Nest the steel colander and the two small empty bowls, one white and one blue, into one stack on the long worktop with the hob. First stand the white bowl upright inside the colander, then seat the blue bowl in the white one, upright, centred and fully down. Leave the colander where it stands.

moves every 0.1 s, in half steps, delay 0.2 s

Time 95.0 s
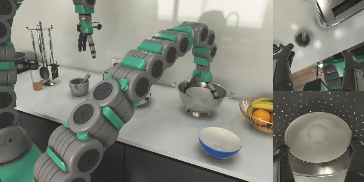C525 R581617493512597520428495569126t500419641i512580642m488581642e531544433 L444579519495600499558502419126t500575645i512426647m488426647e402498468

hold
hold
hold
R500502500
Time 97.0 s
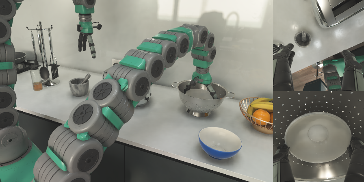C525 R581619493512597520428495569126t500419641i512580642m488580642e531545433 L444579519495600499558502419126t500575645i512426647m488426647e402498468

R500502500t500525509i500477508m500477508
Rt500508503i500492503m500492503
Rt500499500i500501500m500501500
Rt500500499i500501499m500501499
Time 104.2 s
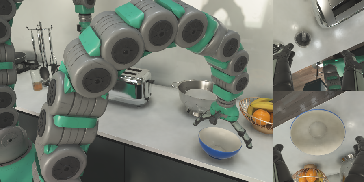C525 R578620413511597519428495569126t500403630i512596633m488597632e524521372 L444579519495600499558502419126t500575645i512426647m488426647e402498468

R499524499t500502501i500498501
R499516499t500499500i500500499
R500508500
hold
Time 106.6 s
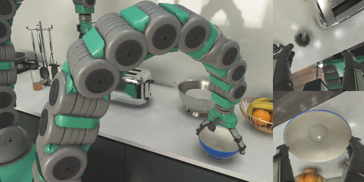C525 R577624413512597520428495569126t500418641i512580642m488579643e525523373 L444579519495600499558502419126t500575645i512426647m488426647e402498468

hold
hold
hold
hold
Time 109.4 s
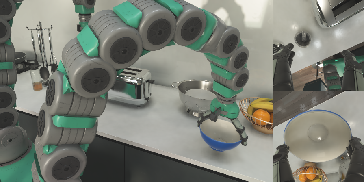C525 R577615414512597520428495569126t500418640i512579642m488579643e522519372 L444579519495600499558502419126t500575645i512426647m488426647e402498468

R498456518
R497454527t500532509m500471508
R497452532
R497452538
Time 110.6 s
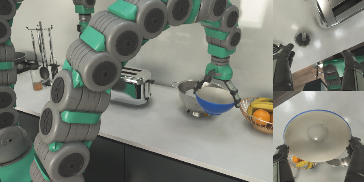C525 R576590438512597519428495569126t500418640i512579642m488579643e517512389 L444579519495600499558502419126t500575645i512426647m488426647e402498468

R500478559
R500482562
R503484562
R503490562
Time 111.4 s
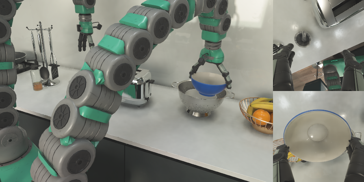C525 R577584463511598519428495569126t500418640i512579642m488579643e521518409 L444579519495600499558502419126t500575645i512426647m488426647e402498468

R504496564
R506504563
R510504561
R512516557
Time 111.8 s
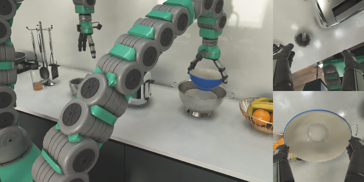C525 R578583475511597519428495569126t500418640i512579642m488579643e524523418 L444579519495600499558502419126t500575645i512426647m488426647e402498468

R510518553
R508528544
R507528540
R504534529
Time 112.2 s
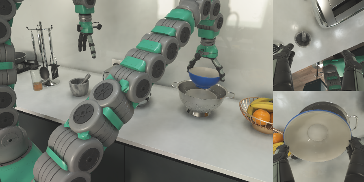C525 R580587488512597519428495569126t500418640i512579642m488579643e530537431 L444579519495600499558502419126t500575645i512426647m488426647e402498468

R505532520
R504536510
R504532507
R503524503t500531509m500470508
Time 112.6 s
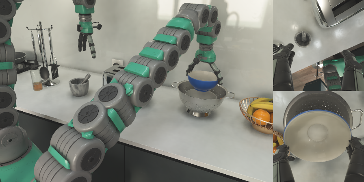C525 R581595492511597519428495569126t500418640i512579642m488579643e532542434 L444579519495600499558502419126t500575645i512426647m488426647e402498468

R500520500
R500512500
R499508501
R499508501
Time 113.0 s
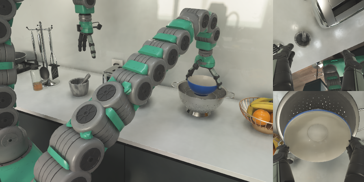C525 R582600493512597520428495569126t500418640i512579642m488579643e531542434 L444579519495600499558502419126t500575645i512426647m488426647e402498468

R499506501
hold
hold
hold
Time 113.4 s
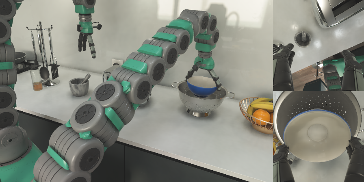C525 R581601493512597520428495569126t500418640i512579642m488579643e531542434 L444579519495600499558502419126t500575645i512426647m488426647e402498468

R500500500
R500504500
R499510501
R500516503
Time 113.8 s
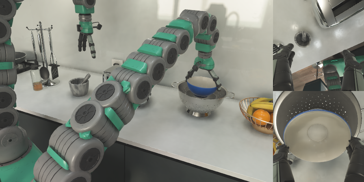C525 R581602493512597520428495569126t500418640i512579642m488579643e531542434 L444579519495600499558502419126t500575645i512426647m488426647e402498468

R500518503
R501520501
R500522500
R500524500
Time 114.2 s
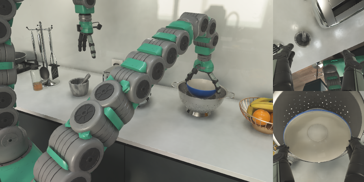C525 R581605494512597520428495569126t500418640i512579642m488579643e531542434 L444579519495600499558502419126t500575645i512426647m488426647e402498468

R500518500
R501512499
hold
hold
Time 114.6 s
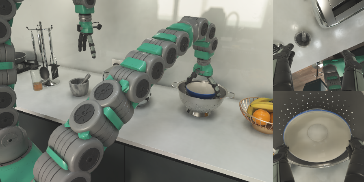C525 R582610494512597520428495569126t500418640i512579643m488579643e531543434 L444579519495600499558502419126t500575645i512426647m488426647e402498468

hold
R500500500
R500502500
R500504500
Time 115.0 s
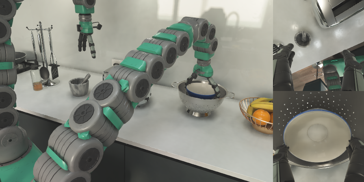C525 R582610493512597520428495569126t500418640i512579643m488579643e531543434 L444579519495600499558502419126t500575645i512426647m488426647e402498468

R499506499
R499506499
R500506500
R499506501
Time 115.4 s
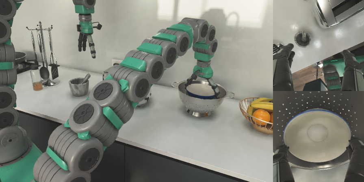C525 R582612493512597520428495569126t500418640i512579643m488579643e531543434 L444579519495600499558502419126t500575645i512426647m488426647e402498468

R499506501
R500504500
R500506500
R500498500
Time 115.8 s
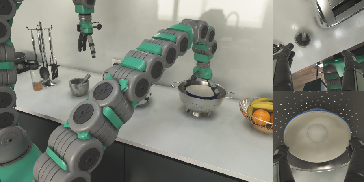C525 R582613493512597520428495569126t500418640i512578643m488579643e531544434 L444579519495600499558502419126t500575645i512426647m488426647e402498468

hold
hold
hold
hold
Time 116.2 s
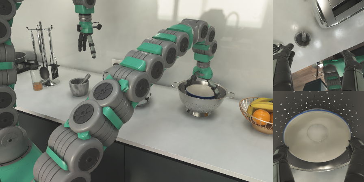C525 R582613494512597520428495569126t500417640i512578643m488578643e531544434 L444579519495600499558502419126t500575645i512426647m488426647e402498468

hold
R499500499
hold
R497500497
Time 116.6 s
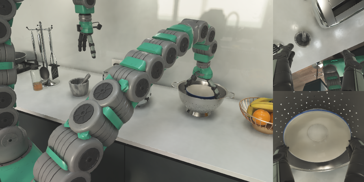C525 R582613494512597520428495569126t500417640i512578643m488578643e531544434 L444579519495600499558502419126t500575645i512426647m488426647e402498468

R499502499
hold
hold
R500504500
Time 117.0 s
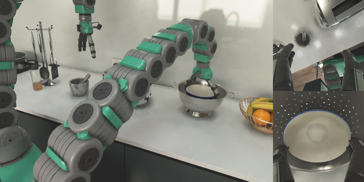C525 R581613493512597520428495569126t500417640i512578643m488578643e530543434 L444579519495600499558502419126t500575645i512426647m488426647e402498468

hold
hold
hold
hold
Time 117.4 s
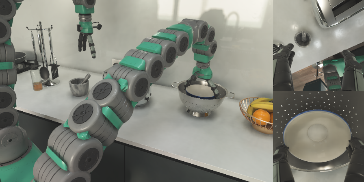C525 R581613493512597520428495569126t500417640i512578643m488578643e530543433 L444579519495600499558502419126t500575645i512426647m488426647e402498468

hold
hold
R500506500t500515506i500487505m500486505
Rt500501500i500500501m500500501
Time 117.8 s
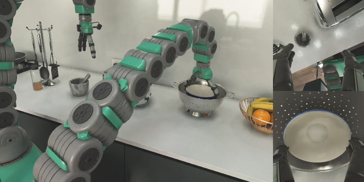C525 R581613493512597520428495569126t500417640i512578643m488578643e530543434 L444579519495600499558502419126t500575645i512426647m488426647e402498468

R500504500t500499500i500501500m500501500
Rt500499499i500501499m500501499
Rt500499499i500500499m500501499
Rt500499498i500501498m500502498
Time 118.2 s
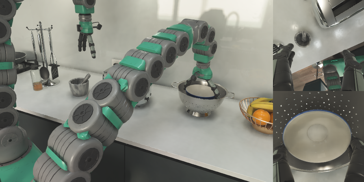C525 R581613493511597520428494569126t500414638i512582641m488581642e530543433 L444579519495600499558502419126t500575645i512426647m488426647e402498468

Rt500493495i500508494m500508494
Rt500493496i500511493m500509494
Rt500496499i500508496m500506497
Rt500500501i500503499m500501500
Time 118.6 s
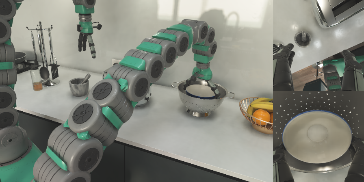C525 R581614493512597520428495569126t500409634i512587637m488587637e530543434 L444579519495600499558502419126t500575645i512426647m488426647e402498468

Rt500502502i500498502m500499501
hold
hold
R500496500
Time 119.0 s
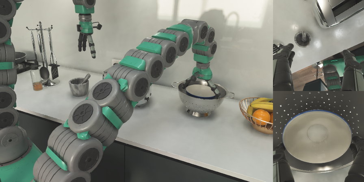C525 R581614493512597520428495569126t500409636i512589636m488589637e530543434 L444579519495600499558502419126t500575645i512426647m488426647e402498468

R500492500
R500486500
R500480500
R500472500
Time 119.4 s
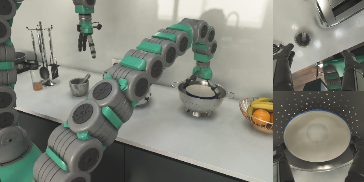C525 R581612493512597520428495569126t500410636i512589637m488589637e530543433 L444579519495600499558502419126t500575645i512426647m488426647e402498468

R500468500
R500460500
R499456499
R496456493
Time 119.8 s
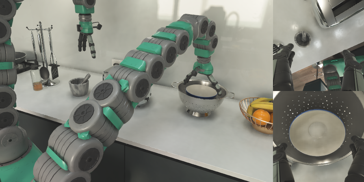C525 R581606493512597520428495569126t500410636i512589637m488589637e530542433 L444579519495600499558502419126t500575645i512426647m488426647e402498468

R495458491
R495464491
R492478491
R495488494
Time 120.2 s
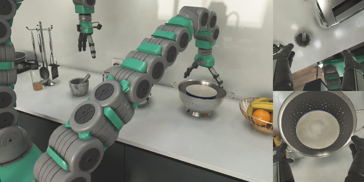C525 R580596492512597520428495569126t500410636i512589637m488589637e530539432 L444579519495600499558502419126t500575645i512426647m488426647e402498468

R497496497
hold
hold
R499496496
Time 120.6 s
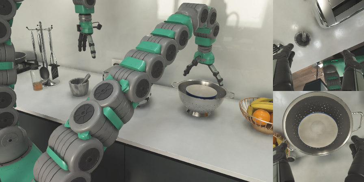C525 R580595491512597520428495569126t500410636i512589637m488589637e529538432 L444579519495600499558502419126t500575645i512426647m488426647e402498468

R492488488
R484478477
R476468465t500499499i500501499m500501499
R471462451
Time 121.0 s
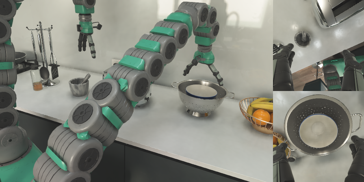C525 R578593488512597520428495569126t500410636i512589637m488589637e527534429 L444579519495600499558502419126t500575645i512426647m488426647e402498468

R467466443t500497498i500503498m500503498
R466464439i500503498m500503498
R466468436t500497498i500504498m500504498
R467468435t500497497i500504498m500504498
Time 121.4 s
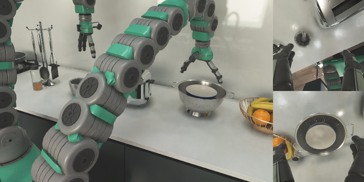C525 R572587479512597520428495569126t500408634i512590636m488591636e521524421 L444579519495600498558502419126t500575645i512426647m488426647e402498468

R469470434t500498498i500502499m500502499
R469474434t500496496i500504497m500504497
R469478434m500503498
R470478435t500495496i500506497m500505497
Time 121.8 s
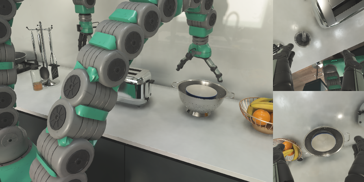C525 R565580464512597520428495569126t500405631i512594633m488595633e511512406 L444579519495600498558502419126t500575645i512426647m488426647e402498468

R467482435t500498498i500504498m500503498
R470480438t500496496i500505496m500505497
R471484442t500497497i500503498
R478486452
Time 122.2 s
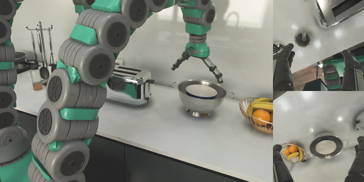C525 R558576450512597520428495569126t500401628i512600630m488600630e503505394 L444579519495600498558502419126t500575645i512426647m488426647e402498468

R483490464
R488494475
R491496484
R496498493
